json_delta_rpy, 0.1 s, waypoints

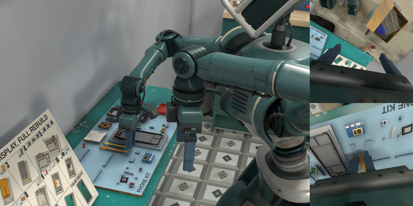R 411 -186 842, 0 0 -100, 35 94 0, 18. L 306 282 1098, 0 0 -100, 0 100 0, 110. Base. Camera 456 1147 1625, -8 -90 -43, -100 7 4

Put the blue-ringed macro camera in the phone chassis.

{"right": {"position": {"x": -21.0, "y": 61.9, "z": -3.5}, "rotation": {"roll": 0.2, "pitch": 0.1, "yaw": -0.1}}, "left": {"position": {"x": 0.1, "y": 0.1, "z": 0.0}}, "base": {"forward": 0.4, "left": 0.6, "turn_left": 0.0}}
